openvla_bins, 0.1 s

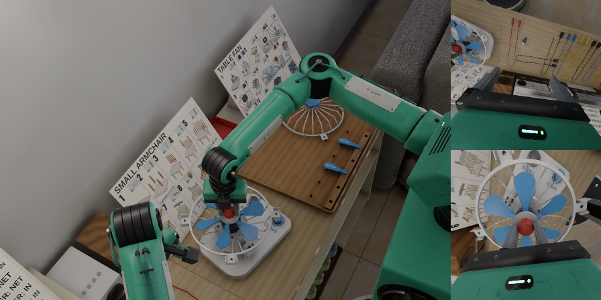R 10 169 1316, 11 63 77, 99 -1 -13, 33. L -130 261 969, 11 64 76, -47 71 -52, 110. Base. Camera 1322, -10 -64 -76

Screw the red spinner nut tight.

128 128 128 130 140 143 0 128 128 128 128 128 128 255 128 128 128
